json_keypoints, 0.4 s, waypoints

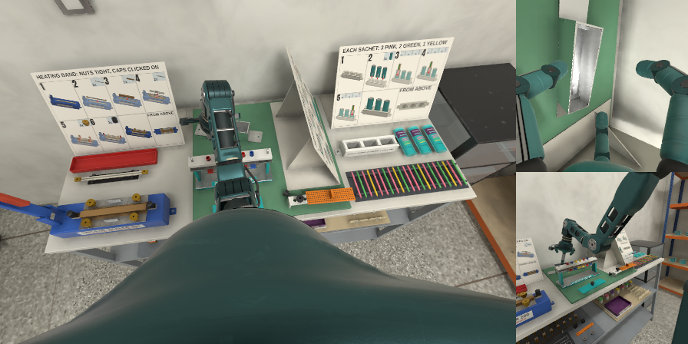R 663 60 136, 68 -7 -73, 61 -49 62, 92, tips 0 -55 152, 47 27 152, -47 27 152. Base. Head -7 62. Camera 94 -8 773, 47 -6 -88, -12 -99 0
{"arm": {"points": [581.3, 68.0, 224.1, 628.3, 87.6, 101.8, 697.4, 32.3, 171.2], "thumb": [0.0, -54.6, 152.2], "index": [47.2, 27.3, 152.1], "middle": [-47.1, 27.2, 152.3]}, "base": [0.0, 0.0, 0.000], "head": [-0.121, 1.082]}

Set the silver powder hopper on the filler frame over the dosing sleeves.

{"arm": {"points": [611.9, 75.2, 229.4, 658.7, 100.4, 108.0, 693.1, 3.3, 153.1], "thumb": [0.0, -55.1, 152.2], "index": [47.8, 26.9, 152.1], "middle": [-47.7, 26.9, 152.3]}}
